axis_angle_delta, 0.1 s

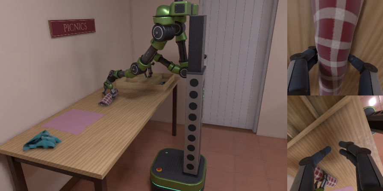R 379 -266 183, 1 0 -100, -88 47 -1, 19, tips 0 -19 146, 12 17 147, -12 18 147. L 682 -21 23, 0 0 -100, 100 8 0, 47, tips 0 29 144, 12 -35 146, -12 -35 146. Base. Camera -307 1659 726, 33 -88 -34, -94 -34 -3

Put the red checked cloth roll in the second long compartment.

right position: 0.0 0.0 0.0; gripper: 1.9; thumb: 0.0 0.0 0.0; index: 0.0 0.0 0.0; middle: 0.0 0.0 0.0
left position: -0.1 -0.1 0.6; gripper: 3.2; thumb: 0.0 -2.3 -0.8; index: 0.0 2.0 -0.4; middle: 0.0 2.1 -0.5
base: 0.0 0.0 0.0
